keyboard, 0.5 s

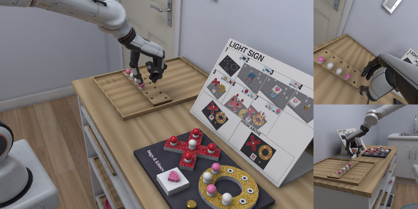R -36 542 1020, 0 100 -1, 89 0 46, 31, tips 21 40 177, 33 92 178, 9 92 178, -14 57 94, -30 56 85. Base. Camera 639, 0 54 84, 100 0 0

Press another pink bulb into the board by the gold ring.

> a23 f28 w51 x1
